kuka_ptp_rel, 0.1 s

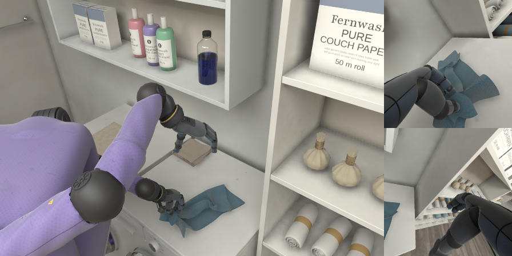R joints 119 -1 -91 76 -99 87 -103, 490 73 510, 0 0 -100, 100 0 0, 83, tips 17 -11 104, 26 92 107, 7 92 107. L joints 9 25 -36 114 -13 -94 75, 403 232 82, 3 0 -100, -80 -61 -2, 8, tips 18 -17 106, 26 -41 107, 7 -41 107. Torso joints 498. Camera 478 -628 1062, 1 82 -57, 100 -4 -5

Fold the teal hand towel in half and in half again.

L: PTP_REL {A1 0.39, A2 0.19, A3 0.28, A4 0.31, A5 0.70, A6 -0.14, A7 -0.74}
L: GRIP(0.0)
